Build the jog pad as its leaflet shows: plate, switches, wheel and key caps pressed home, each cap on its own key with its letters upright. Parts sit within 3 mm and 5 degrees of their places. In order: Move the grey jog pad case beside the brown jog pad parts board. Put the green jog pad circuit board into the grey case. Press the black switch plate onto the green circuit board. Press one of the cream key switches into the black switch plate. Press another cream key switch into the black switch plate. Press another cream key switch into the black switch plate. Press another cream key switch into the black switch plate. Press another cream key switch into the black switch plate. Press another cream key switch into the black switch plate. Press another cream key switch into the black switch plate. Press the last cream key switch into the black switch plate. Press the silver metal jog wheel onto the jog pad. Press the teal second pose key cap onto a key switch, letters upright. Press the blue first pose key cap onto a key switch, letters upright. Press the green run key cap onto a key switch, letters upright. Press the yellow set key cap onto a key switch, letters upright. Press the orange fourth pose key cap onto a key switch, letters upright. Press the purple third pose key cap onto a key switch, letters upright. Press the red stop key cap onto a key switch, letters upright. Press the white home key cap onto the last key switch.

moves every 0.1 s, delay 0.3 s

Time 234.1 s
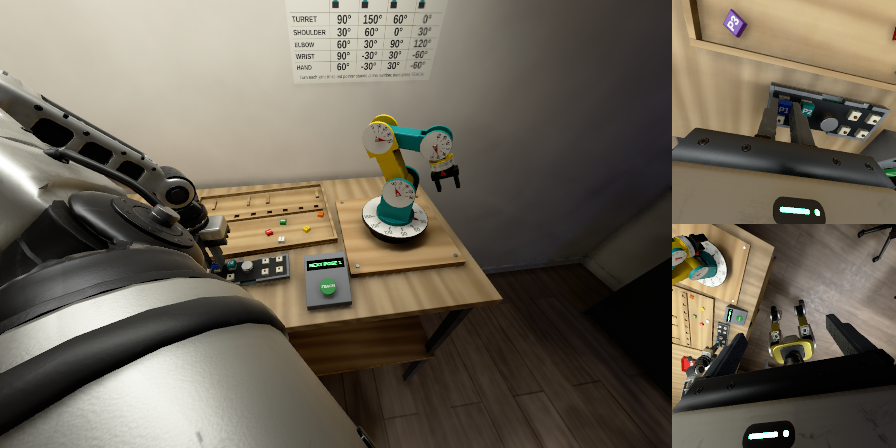C543 R573489288500600500571500430110e560466224 L430611333500600500598500518017e407495302 E545543

L499504500
L500503500
L500504500
L500505500
L500506500
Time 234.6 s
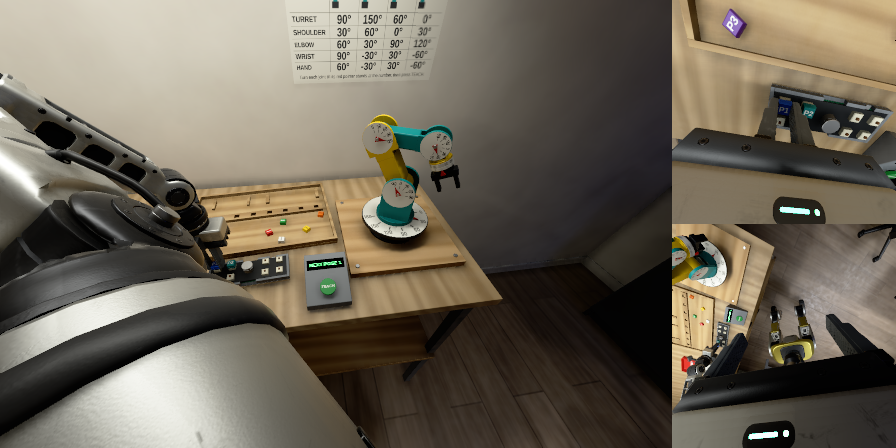C543 R573489288500600500571500430110e560466224 L430612333500600500598500518017e407496302 E545543

L500508500
L500510500
L500511501
L500512501
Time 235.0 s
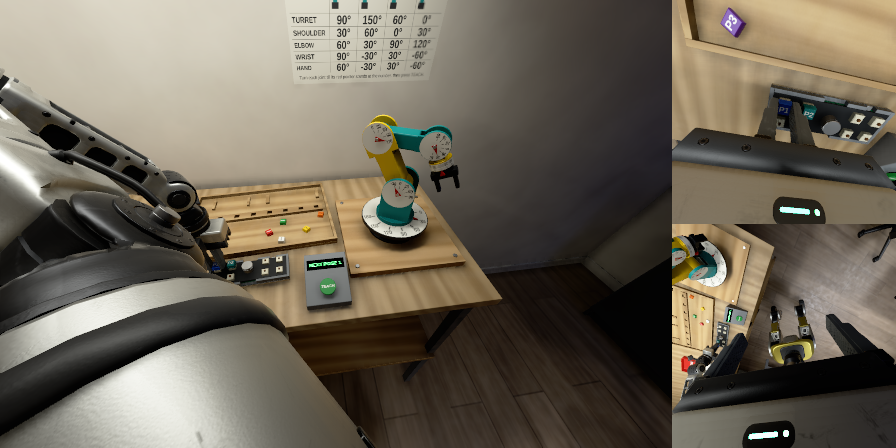C543 R573490288500600500571500430110e560466224 L430613333500600500598500518017e407496304 E545543

L500511501
L500505500
L500499500
L500498500
